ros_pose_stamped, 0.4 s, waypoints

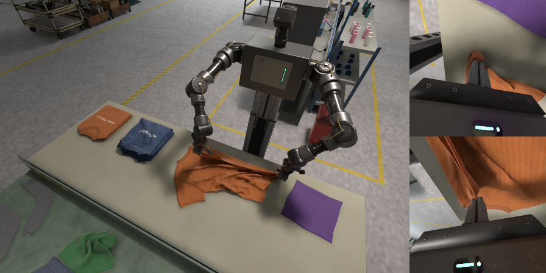R 518 -242 945, -31 -11 -95, 95 -3 -30, 3. L 409 263 885, -27 -11 -96, 96 0 -27, 2. Base. Camera 1311 188 2016, -62 -32 -72, -47 88 2
right_pose: {position: {x: 0.5181, y: -0.2423, z: 0.9447}, orientation: {x: -0.702, y: -0.693, z: 0.149, w: 0.070}}
right_gripper: {position: 0.0025}
left_pose: {position: {x: 0.4088, y: 0.2633, z: 0.8853}, orientation: {x: -0.692, y: -0.706, z: 0.136, w: 0.058}}
left_gripper: {position: 0.0022}
base: {forward: 0.0000, left: 0.0000, turn_left: 0.000}

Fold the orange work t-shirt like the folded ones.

right_pose: {position: {x: 0.4964, y: -0.2438, z: 0.9446}, orientation: {x: -0.702, y: -0.692, z: 0.149, w: 0.071}}
right_gripper: {position: 0.0043}
left_pose: {position: {x: 0.3877, y: 0.2621, z: 0.8852}, orientation: {x: -0.692, y: -0.706, z: 0.138, w: 0.059}}
left_gripper: {position: 0.0016}
base: {forward: 0.0203, left: 0.0000, turn_left: 0.002}
